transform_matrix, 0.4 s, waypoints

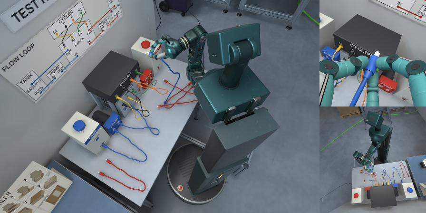R 433 145 1339, 48 75 -45, 75 -62 -24, 14, tips 0 -16 151, 12 7 149, -13 8 151. Base. Camera -275 332 2055, 49 -13 -86, -36 -93 -6
matrix: 0.459 0.745 0.483 0.433 0.221 -0.623 0.751 0.145 0.860 -0.238 -0.450 1.339; gripper: 0.014; thumb: 0.000 -0.016 0.151; index: 0.012 0.007 0.149; middle: -0.013 0.008 0.151
base: 0.000 0.000 0.000

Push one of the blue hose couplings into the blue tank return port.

matrix: 0.434 0.812 0.390 0.394 0.274 -0.531 0.802 0.190 0.859 -0.241 -0.453 1.346; gripper: 0.000; thumb: 0.000 -0.009 0.147; index: 0.010 0.005 0.148; middle: -0.007 0.000 0.146
